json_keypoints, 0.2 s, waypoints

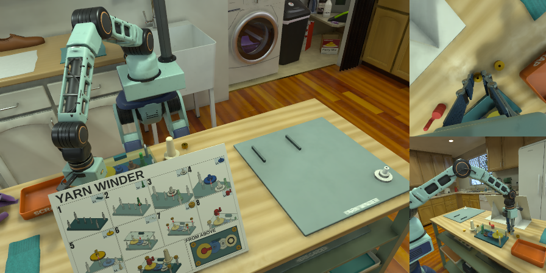R 583 -281 24, 0 0 -100, -45 -89 0, 23. Base. Camera 1272 -154 740, -75 25 -61, 36 93 -6
{"arm": {"points": [583.4, -281.1, 144.2, 593.1, -262.1, 24.2, 573.8, -300.7, 24.2]}, "base": [0.0, 0.0, 0.000]}

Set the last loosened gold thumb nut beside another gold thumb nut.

{"arm": {"points": [583.4, -281.1, 144.3, 596.4, -255.3, 24.3, 570.4, -307.5, 24.4]}, "base": [-0.1, -0.1, 0.000]}
